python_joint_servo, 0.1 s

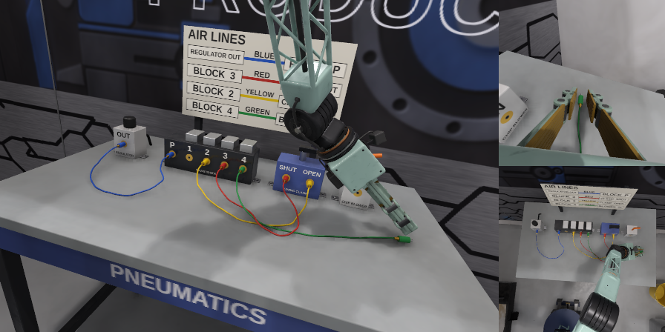R joints 24 64 83 89 -38 -47, 901 -625 921, 15 -75 -64, -98 -20 0, 26. Torso joints 228. Camera 270 -383 1241, 90 20 -38, 26 -96 11
arm.servo_j([0.426, 1.111, 1.441, 1.551, -0.669, -0.815])
arm.gripper.move(0.026)
torso.move(0.228)

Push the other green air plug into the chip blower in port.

arm.servo_j([0.429, 1.133, 1.437, 1.510, -0.663, -0.782])
